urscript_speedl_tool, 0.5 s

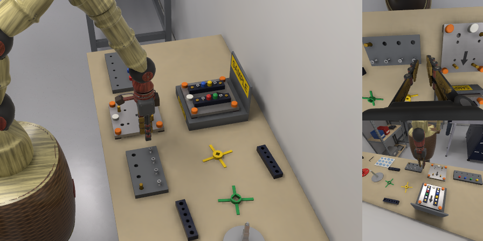R -116 1211 1197, 1 100 2, -23 -1 97, 24. Base. Camera 1298, 0 69 72, 100 0 0

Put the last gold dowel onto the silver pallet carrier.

speedl(in_tool([0.067, -0.218, 0.000, 0.00, 0.00, 0.00]), a=5)
rq_move(209)
set_base([0.000, 0.000, 0.000])
